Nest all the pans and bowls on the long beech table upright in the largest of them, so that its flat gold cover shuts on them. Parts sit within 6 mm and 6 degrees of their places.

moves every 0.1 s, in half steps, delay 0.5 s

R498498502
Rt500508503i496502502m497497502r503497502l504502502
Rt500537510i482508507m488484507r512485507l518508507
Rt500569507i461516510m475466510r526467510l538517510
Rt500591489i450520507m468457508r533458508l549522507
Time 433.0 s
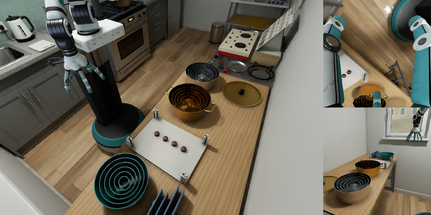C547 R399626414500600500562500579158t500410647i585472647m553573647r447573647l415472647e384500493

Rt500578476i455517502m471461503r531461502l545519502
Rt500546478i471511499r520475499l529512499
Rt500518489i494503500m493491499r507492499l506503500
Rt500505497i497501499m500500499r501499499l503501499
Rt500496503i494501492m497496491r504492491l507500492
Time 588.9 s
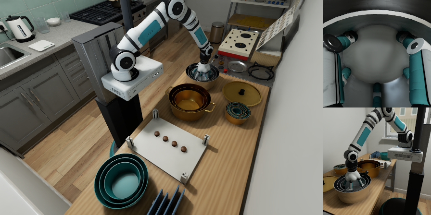C547 R572703509499600499573501568114t500436650i561482653m538553653r462553652l439481652e511564478

hold
Rt500483498
Rt500479497
Rt500476495l457484483
Rt500470492
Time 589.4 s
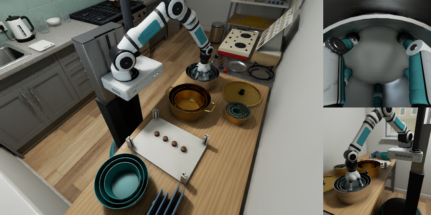C547 R573702509500600499573501568115t500438651i561483653m538555653r462555652l438483653e511565478

Ri542483483
R496498497t500470492
R496490497
R496476497
R498460500
R498456500
R498462500
R498474500
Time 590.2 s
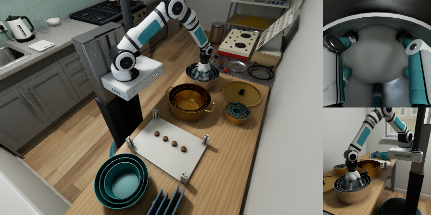C547 R573702509500600500573500568115t500436650i561482653m538553653r461554652l438481653e511564478

hold
hold
hold
hold
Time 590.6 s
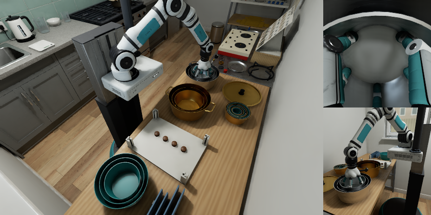C547 R573696509500600500573500568115t500436650i561481653m538553653r461554652l438481654e509560476

R496474499
R496448497
R499420494
R500408486
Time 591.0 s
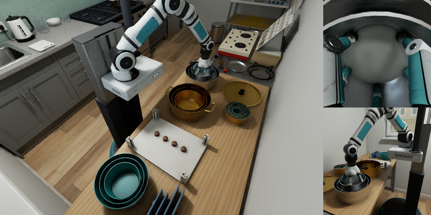C547 R573693509500600500573500568115t500436650i561481653m538553653r461554652l438481654e508558476

R503416458
R504438426
R507466404
R507486394
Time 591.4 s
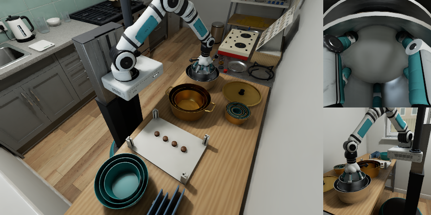C547 R572686509500600500573500568115t500436650i561481653m538553653r461554652l438481654e506555475

R507496390
R509498390
R507498392
R507496392
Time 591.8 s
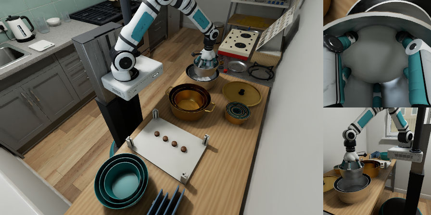C547 R574671498501600500573499568115t500436650i561481653m538553653r461554652l438481654e499546467

R507496392
R507496392
R507496392
R507496392
